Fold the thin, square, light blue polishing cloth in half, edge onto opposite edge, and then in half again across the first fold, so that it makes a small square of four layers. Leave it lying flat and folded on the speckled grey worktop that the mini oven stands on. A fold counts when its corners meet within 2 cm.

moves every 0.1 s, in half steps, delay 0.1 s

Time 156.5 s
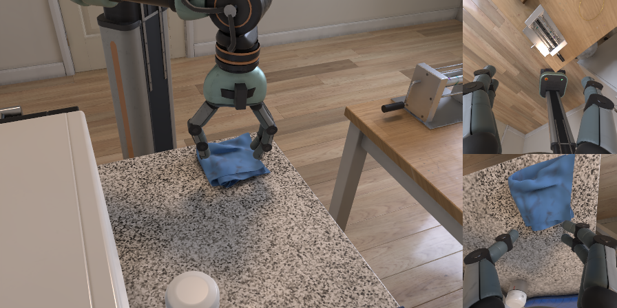C539 R505602379496600500599504511068t500456645i512541646m488541647e434537408 L640546503500600500459500409126t500575645i512426647m488426647e572514535

R496502528500532507500t500503500i500499500m500499500
R497504527500532507500
R497504522501532506500
R498506518501532506500
R497506515499530504500
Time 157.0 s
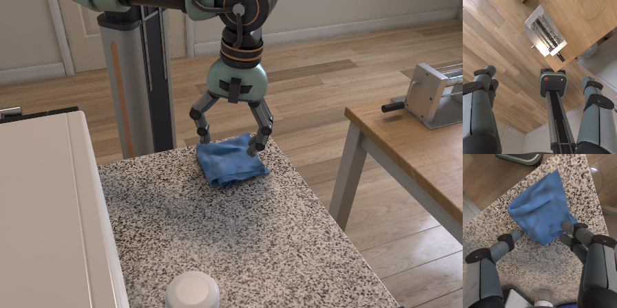C539 R505604386490599503598510480062t500460645i512539646m488539647e436541413 L640546503500600500459500409126t500575645i512426647m488426647e572514535

R498506513499528504500
R498506511499524504500
R499508509501516503500
R498512506501510503500t500498500i500502500m500502500
R499520502502506508500
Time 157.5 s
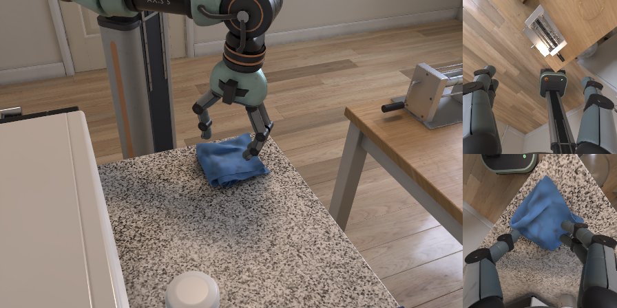C539 R505606388488599505591513461062t500460645i512540646m488539647e438543415 L640546503500600500459500409126t500575645i512426647m488426647e572514535

R499522502504502512500t500497500i500503500m500503500
R501520503503498507500
R498516503499498497500
R492512504493498486500
R487508506489500476500t500498500i500502500m500503500
